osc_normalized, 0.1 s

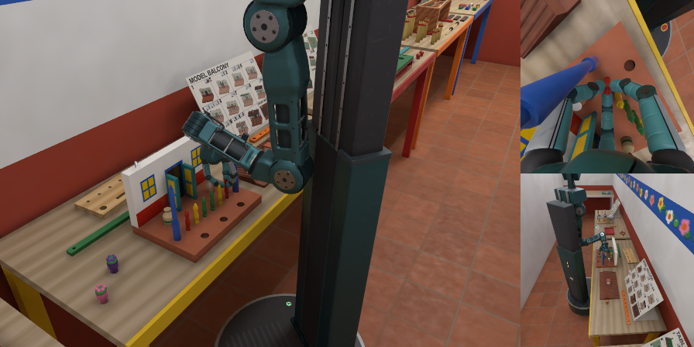R 143 -209 87, -20 0 -98, 48 87 -10, 8, tips 0 -12 151, 11 7 152, -10 6 152. Base. Camera 424 821 774, -30 -79 -53, -94 35 0

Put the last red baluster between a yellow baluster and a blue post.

[-0.001, 0.001, -0.009, 0.000, 0.000, 0.000, 1.00, 0.000, 0.000, 0.000, 0.000, 0.000, 0.000, 0.000, 0.000, 0.000, 0.000, 0.000, 0.000]
